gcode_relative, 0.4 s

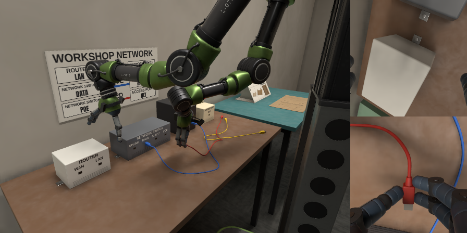R 380 32 90, 4 -4 -100, -7 100 -4, 11, tips 0 -15 145, 12 13 146, -12 13 146. L 640 223 175, 34 0 -94, -94 0 -34, 126, tips 0 75 145, 12 -74 147, -12 -74 147. Base. Camera 52 784 514, 41 -84 -35, -90 -44 0

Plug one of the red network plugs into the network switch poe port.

T1 G91 G1 X45.8 Y-50.3 Z-14.8 A-0.3 B0.0 C-8.5 S0.0
T1 M100 (thumb) 0.0 1.5 0.2
T1 M100 (index) 0.0 -1.9 -0.7
T1 M100 (middle) 0.0 -1.0 -0.7
T2 G91 G1 X-0.1 Y-0.3 Z0.1
